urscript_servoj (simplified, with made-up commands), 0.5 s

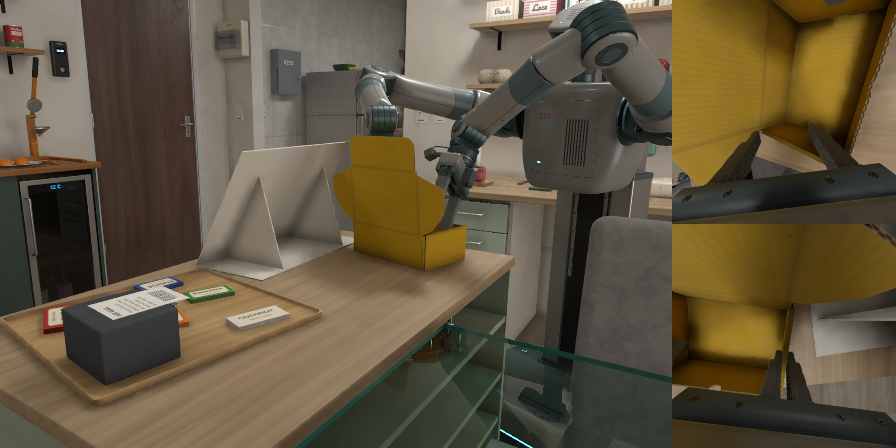R joints 107 32 -117 96 103 -71 54, 637 -182 66, 1 0 -100, 8 -100 0, 9. L joints 115 7 -125 109 70 -68 39, 653 27 83, 55 14 -82, -75 -33 -57, 87. Torso joints 580. Base. Camera 1507 824 345, -57 -79 -21, -81 59 0
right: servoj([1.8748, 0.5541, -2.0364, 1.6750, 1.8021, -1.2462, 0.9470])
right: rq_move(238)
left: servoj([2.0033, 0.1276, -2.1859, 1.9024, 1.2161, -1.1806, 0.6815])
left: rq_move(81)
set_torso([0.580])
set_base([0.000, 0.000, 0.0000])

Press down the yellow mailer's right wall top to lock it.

right: servoj([1.8669, 0.5501, -2.0422, 1.6707, 1.7983, -1.2446, 0.9536])
right: rq_move(254)
left: servoj([1.8910, 0.2968, -2.0128, 1.7359, 1.6219, -1.1823, 1.1612])
set_base([0.000, 0.000, 0.0002])
